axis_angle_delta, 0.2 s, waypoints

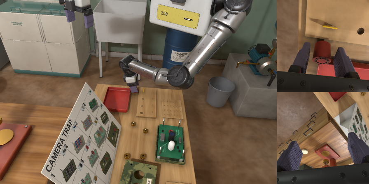R 409 -300 472, 0 0 -100, 0 100 0, 94. L 179 -158 41, -17 21 -96, 89 46 -6, 50. Base. Camera 1013 372 803, -67 -40 -63, -55 84 4

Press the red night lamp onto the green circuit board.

left position: 0.0 0.1 -0.5
base: 0.0 0.0 0.0
